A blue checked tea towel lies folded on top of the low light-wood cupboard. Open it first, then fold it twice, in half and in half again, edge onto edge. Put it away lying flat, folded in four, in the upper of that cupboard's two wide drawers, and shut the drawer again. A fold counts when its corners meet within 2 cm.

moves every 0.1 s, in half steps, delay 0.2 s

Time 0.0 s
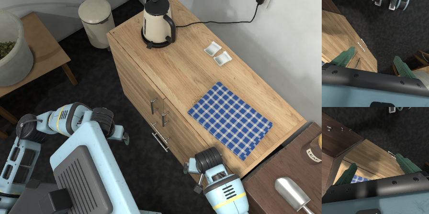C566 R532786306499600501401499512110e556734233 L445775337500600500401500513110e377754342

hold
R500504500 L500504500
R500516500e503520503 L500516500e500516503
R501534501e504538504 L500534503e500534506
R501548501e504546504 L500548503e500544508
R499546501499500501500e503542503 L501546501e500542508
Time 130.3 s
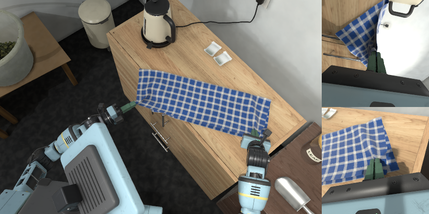C566 R598811357523565573595500470002e564792245 L463813394585500552500400500002e352837331

hold
hold
hold
hold
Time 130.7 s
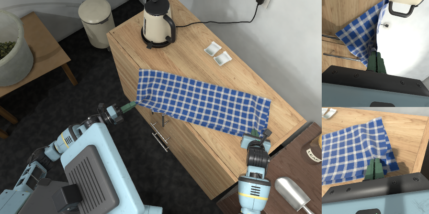C566 R598811357523565573595500470002e564792245 L463813394585500552500400500002e352837331

R503504494501506499500 L507500493
R507506490501512499500 L514500489501500499500
L510500490
R501500499 L503500497
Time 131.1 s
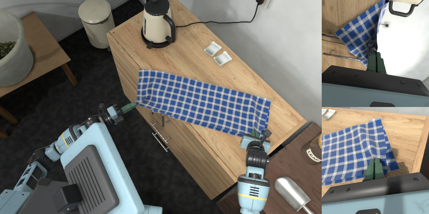C566 R598811356525564572594500467002e564793244 L464813393585500552500400500002e352838331

hold
hold
R500502500500502500500
hold
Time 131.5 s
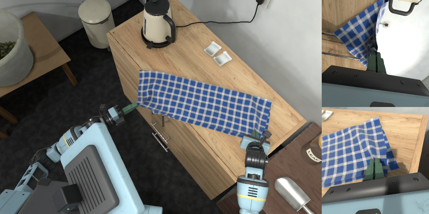C566 R598812355527564572594500465002e563794244 L465813393585499552500400500002e354839330

R500502500
R503502500500500500514
R509502497500500500511
R510500496500498500509
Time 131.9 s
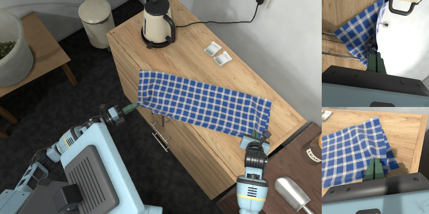C566 R598812355528564571593500464004e563794244 L465813393585499552500400500002e354839330

R509500497
R507500499500500500510
R506500497
R507500496500500500507
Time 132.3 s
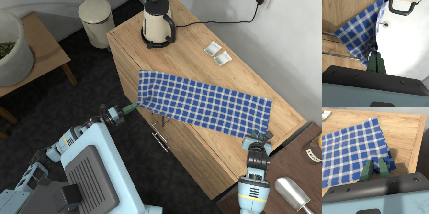C566 R600812355527564572594500465026e563795244 L465813393585499552500400500002e354839330

R509500497
R509500497500500500508
R507498499
R504500499
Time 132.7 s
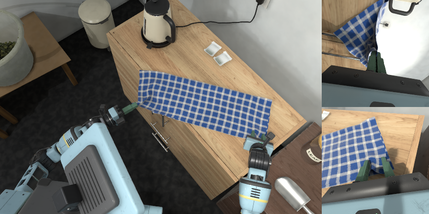C566 R602812354527564572593500465041e563795244 L465813393585500552500400500002e354839330

R501500499
hold
hold
hold
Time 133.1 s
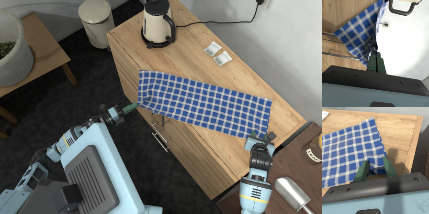C566 R603812354527564572594500465042e563795244 L465813393585500552500400500002e354839330

R500498500
R499482501500502500500
R496466504500504500503
R486456511500504500500
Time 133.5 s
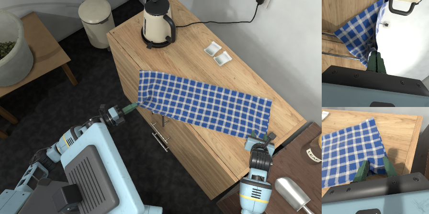C566 R603812354527564571593500464042e563795244 L465813393585500552500400500002e354839330

R473452518500506500505
R462446524500508500500
R457442530500508500503
R457446530500508500500
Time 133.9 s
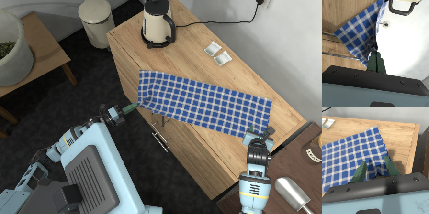C566 R600803356530564571592500461050e564787245 L465813393585499552500400500002e354839330

R462454524500506500500
R474466516500504500500
R484480509
R493490504
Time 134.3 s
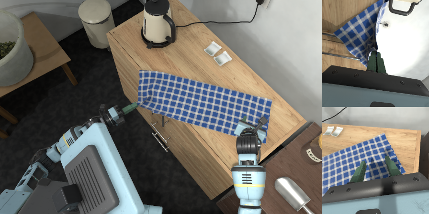C566 R590791362534564569590500456053e563772249 L465813393585499552500400500002e354839330

hold
R501500501
hold
R500500500
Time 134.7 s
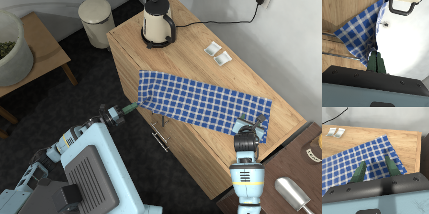C566 R589789363534564568589500455053e562768251 L465813393585500552500400500002e354839330

hold
hold
hold
hold
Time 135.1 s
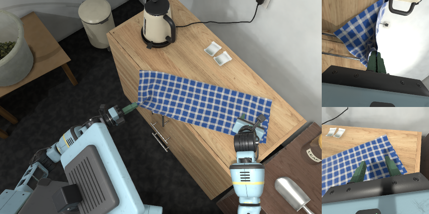C566 R589789363534564568589500455053e562768251 L465813393585500552500400500002e354839330

hold
hold
hold
hold
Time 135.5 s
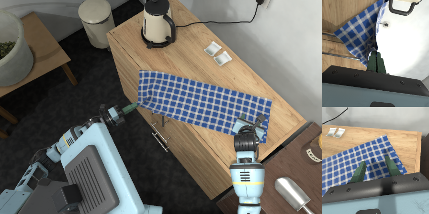C566 R589789363534564568589500455053e562768251 L465813393585500552500400500002e354839330

hold
hold
hold
hold
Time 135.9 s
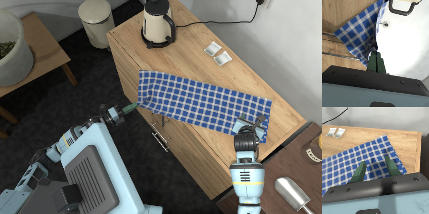C566 R589789363534564568589500455053e562768251 L465813393585499552500400500002e354839330

hold
hold
hold
hold
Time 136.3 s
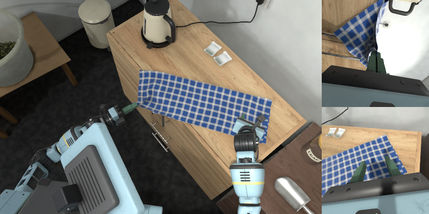C566 R589789363534564568589500455053e562768251 L465813393585500552500400500002e354839330

hold
hold
hold
hold
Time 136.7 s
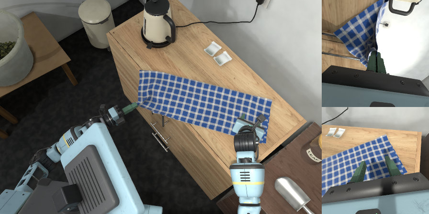C566 R589789363534564568589500455053e562768251 L465813393585499552500400500002e354839330

hold
hold
hold
hold
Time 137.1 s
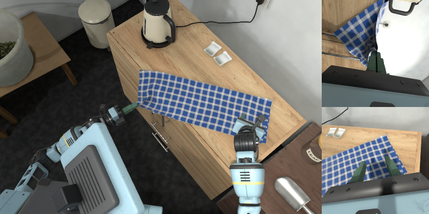C566 R589789363534564568589500455053e562768251 L465813393585500552500400500002e354839330

hold
hold
hold
Re501508501
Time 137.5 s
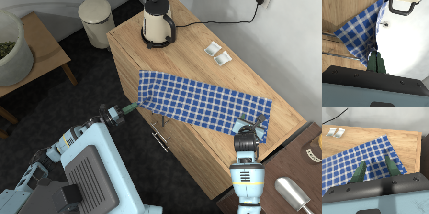C566 R589789363534564568589500455053e562768251 L465813393585500552500400500002e354839330

Re503514503
R500502500e504520507
R499500501e504522507
Re503518506
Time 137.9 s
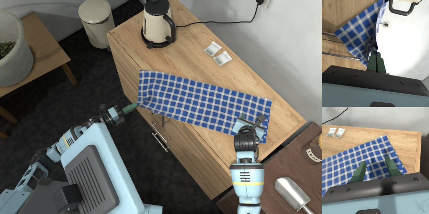C566 R589789363534564568589500455053e563770251 L465813393585499552500400500002e354839330

hold
Re503512503
R499500501
Re503512503
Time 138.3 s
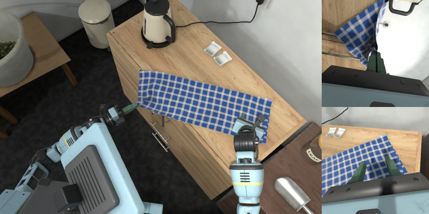C566 R589789363535564568589500455053e563773252 L465813393585500552500400500002e354839330

hold
Re501514504 Le501500501
R499498501
hold
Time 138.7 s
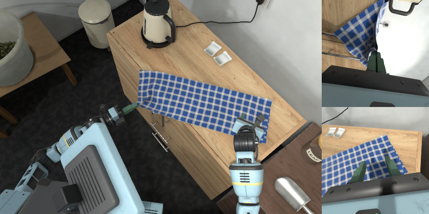C566 R589789363535564568589500455053e564776253 L465813393585500552500400500002e354839330

Re501510504 Le500500500
hold
R500504500
Re500510503 Le500500500
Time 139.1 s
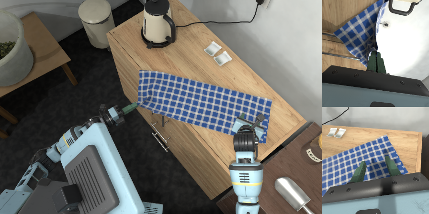C566 R589789363535564568589499455053e564778253 L465813393585499552500400500002e354839330

hold
R500504500
Re500510503 Le500500500
R500500500
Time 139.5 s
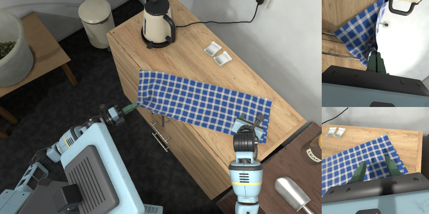C566 R589789363535564568589499455053e564780254 L465813393585500552500400500002e354839330

R500504500499500501500e501512504 Le500500500
Re500510503
R500502500
Re500512503 L500500500e500498500
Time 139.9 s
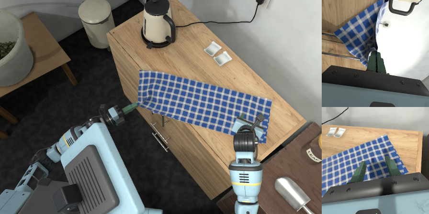C566 R589789363535564568589499455053e564781255 L465813393585500552500400500002e354839330

R500502500
Re498514504
hold
hold
